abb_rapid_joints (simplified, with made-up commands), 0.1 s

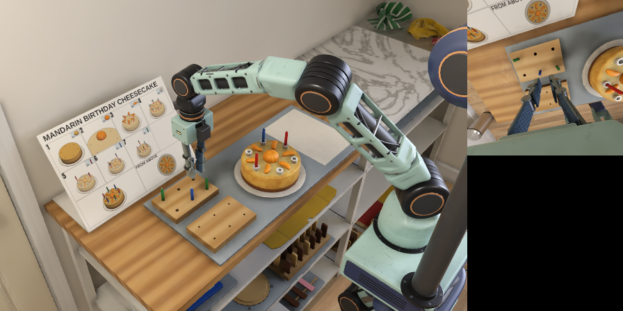R joints -43 40 -34 80 22 67 7, 558 206 147, 0 -1 -100, -1 -100 1, 23. Torso joints 380. Base. Camera -165 855 1016, 51 -57 -65, -74 -67 1
MoveAbsJ [-42.8,39.7,-33.8,80.0,22.4,67.2,7.0], v10, fine, tool0;
g_MoveTo 22.8;
Set_torso [380.2];
Set_base [0.0,0.0,0.0];

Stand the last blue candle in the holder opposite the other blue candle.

MoveAbsJ [-43.1,42.1,-32.5,80.1,23.5,64.4,7.8], v200, fine, tool0;
Set_base [-0.2,0.1,0.0];
